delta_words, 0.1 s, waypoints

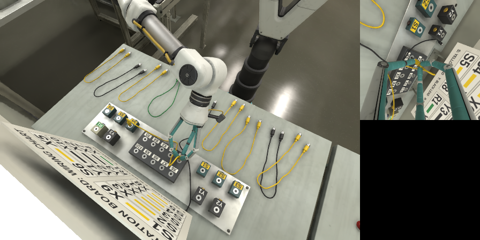R -8 589 166, -27 80 -54, -46 -59 -66, 14, tips 0 -22 199, 7 4 199, -9 5 199. Base. Camera 688, -2 89 46, 100 2 0

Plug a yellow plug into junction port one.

R left 2 down 5 away 1 tipnear 3 ccw 2 tipleft 3 close 14i491499497m509498497 B501499500
